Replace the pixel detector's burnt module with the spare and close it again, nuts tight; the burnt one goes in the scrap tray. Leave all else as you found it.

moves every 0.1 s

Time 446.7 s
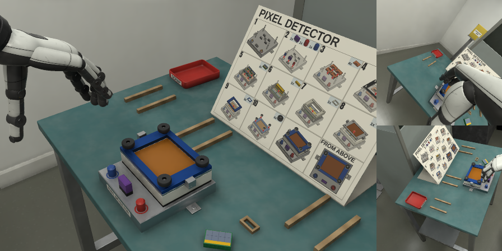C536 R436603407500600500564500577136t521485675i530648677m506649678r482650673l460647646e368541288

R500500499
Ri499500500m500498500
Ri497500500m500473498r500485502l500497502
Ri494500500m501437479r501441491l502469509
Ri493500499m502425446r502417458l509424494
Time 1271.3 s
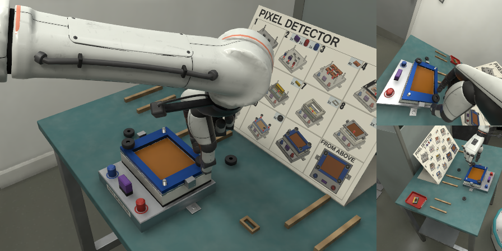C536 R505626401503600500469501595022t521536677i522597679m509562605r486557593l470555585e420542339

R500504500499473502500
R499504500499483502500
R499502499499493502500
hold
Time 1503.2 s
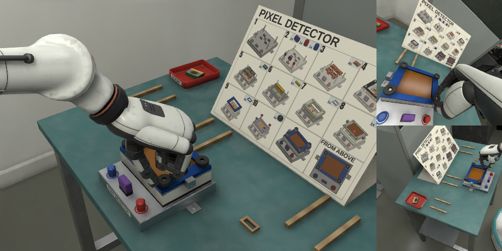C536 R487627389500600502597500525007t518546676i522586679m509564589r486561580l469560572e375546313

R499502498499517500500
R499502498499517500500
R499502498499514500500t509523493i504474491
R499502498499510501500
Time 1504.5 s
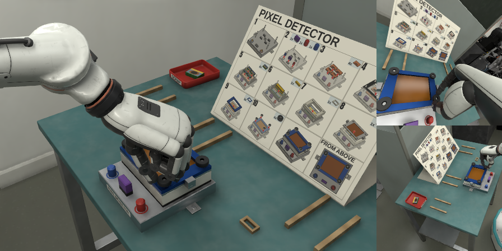C536 R487627389501600502600499506008t521545676i522586679m510562593r486559583l470557576e378545312

Rm499500505r500499504l501499504
R500500499500501500500m499500504r500499503
Rl500500502
Rt501505499m500500502r500500501
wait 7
Rt500502500i500496499
Rt500500499i500499500
Rt500499500i500501500
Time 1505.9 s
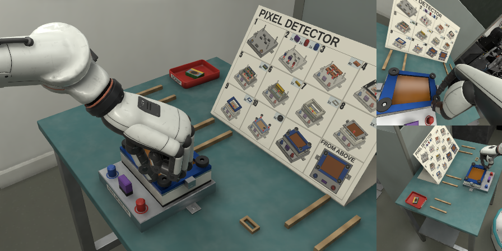C536 R487627389501600502600499505009t523544676i522587679m509562599r486558588l470557579e379545313

Rt500498500i500502500
Rt500498500
Rt500497500i499503500
Rt500492500i499511499m500500502r500499502l500499502
R500500500t499493501i499512499m500500503r500500503l500500502
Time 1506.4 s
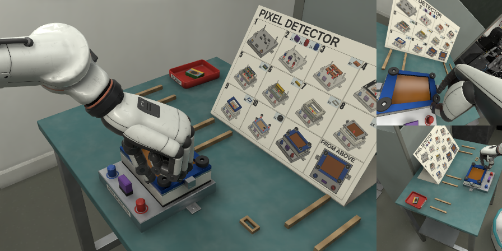C536 R487627389501600502600499505016t523539676i522592679m509562600r486558588l470556580e379545312

Rt499496500i500506499m500500503r500500503l500500502
Rm500500503r500500503l500500503
Ri500498500m500500503
Rr500499502
Rl501499501
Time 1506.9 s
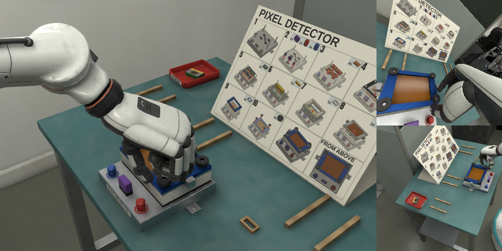C536 R487627389501600502600499505023t522536676i522598678m509562605r486557593l470555585e379545312

Rr500500501
hold
R500498500
R500495499
R500492499
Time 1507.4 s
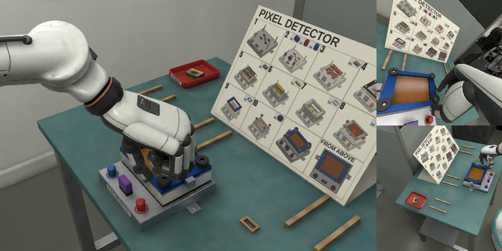C536 R487625389501600502600499505023t522536676i522598678m509562605r486557594l470555585e378545312

R500491500
R499490502
R498490504
R495491507500504500500
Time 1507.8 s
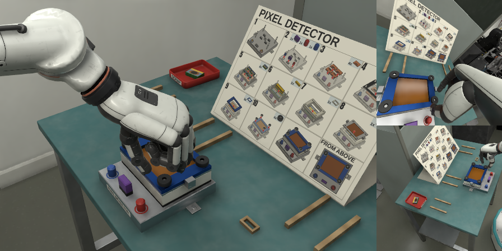C536 R486621390501600502600499504023t522536676i522598678m509562605r486557594l470555585e378545312

R493495510500509500500
R492499512499513501500
R491500514499515501500
R490500515500516500500
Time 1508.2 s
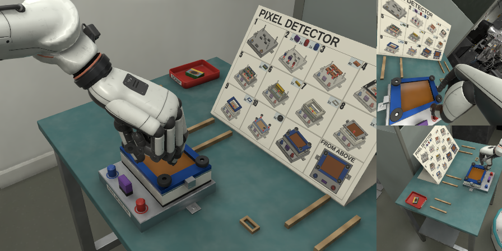C536 R483620396501600501599499483023t522536676i522598678m509562605r486557594l470555585e385543313

R490500515500517500500
R490501515499517501500
R489501515499517502500
R489501514500517502500
